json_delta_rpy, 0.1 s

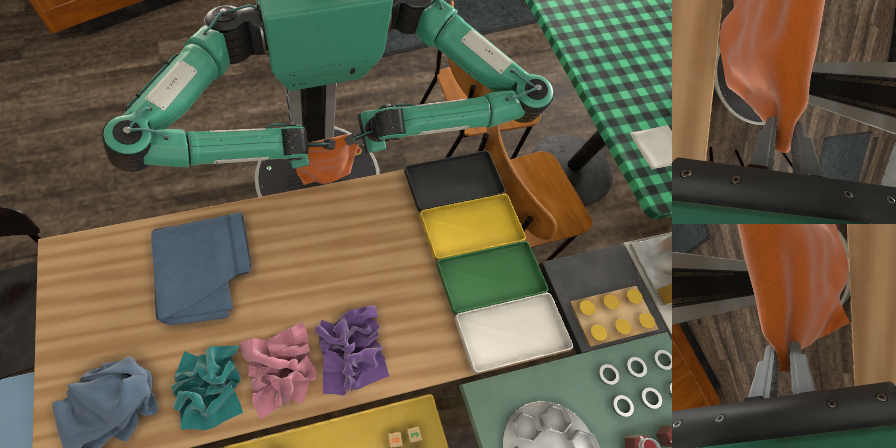R 294 -122 158, -46 14 -88, 89 0 -46, 13. L 292 58 157, -46 -21 -86, -88 0 47, 16. Base. Camera 1034 -239 1293, -39 13 -91, 25 97 3

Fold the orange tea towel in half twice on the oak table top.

{"right": {"position": {"x": -4.2, "y": -0.7, "z": -6.9}, "rotation": {"roll": 0.1, "pitch": 3.0, "yaw": 0.0}, "grip": 0.08}, "left": {"position": {"x": -4.4, "y": -0.4, "z": -7.5}, "rotation": {"roll": 0.0, "pitch": 3.0, "yaw": 0.0}, "grip": 0.10}}
